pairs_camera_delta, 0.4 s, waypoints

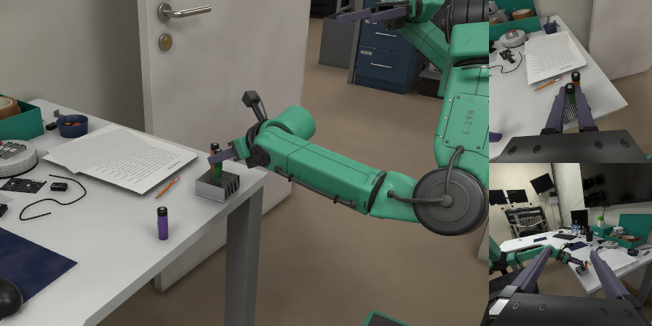R 238 -304 1035, -81 31 -50, -57 -20 80, 80. L -54 -11 1019, -58 20 79, 73 -29 62, 17. Camera 550, 4 -88 -47

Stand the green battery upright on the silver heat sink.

R: position x=+0 y=+0 z=+0 rotation rx=+0.1 ry=-0.1 rz=+0.0 | L: position x=+0 y=+1 z=+0 rotation rx=+0.3 ry=-0.1 rz=-0.4 grip=+19
